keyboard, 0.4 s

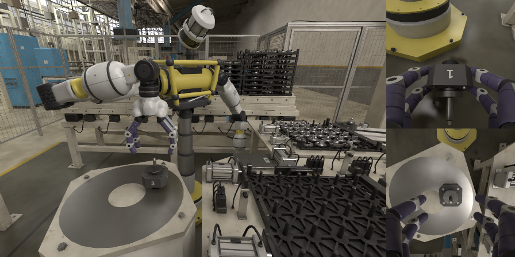R -182 367 759, 0 100 0, 100 0 -3, 141, tips 29 -83 235, 29 83 235, -29 83 234, -29 -83 235. L 303 1243 1751, -67 73 -14, -21 0 98, 105, tips 30 64 234, 29 -67 234, -29 -67 234, -29 64 234. Camera 1341, 0 34 94, 100 0 0

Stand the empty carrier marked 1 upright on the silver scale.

R> x1 L> a10 r2 w2 e1 j1 x15
